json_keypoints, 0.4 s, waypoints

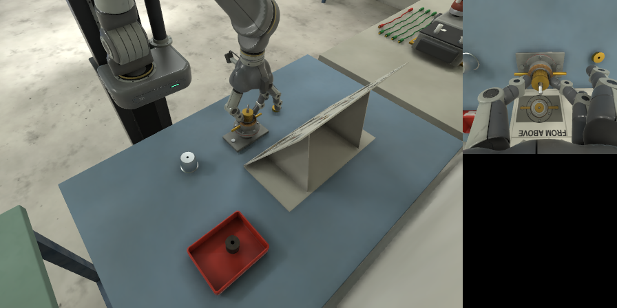R 457 195 109, 0 0 -100, 0 100 0, 35, tips 0 -29 176, 30 96 176, 0 29 178, -30 95 176. Camera 878 -164 631, -49 35 -80, 57 82 1
{"arm": {"points": [456.4, 195.5, 229.2, 456.6, 168.0, 109.2, 456.5, 223.0, 109.2], "thumb": [0.0, -29.3, 175.9], "index": [30.3, 95.6, 175.6], "middle": [0.0, 28.9, 178.3], "ring": [-30.3, 95.1, 175.5]}}

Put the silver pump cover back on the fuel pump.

{"arm": {"points": [456.6, 195.6, 229.3, 456.5, 163.5, 109.3, 456.5, 227.5, 109.3], "thumb": [0.0, -35.1, 175.9], "index": [30.3, 123.0, 158.7], "middle": [0.0, 31.5, 178.2], "ring": [-30.3, 122.0, 159.3]}}
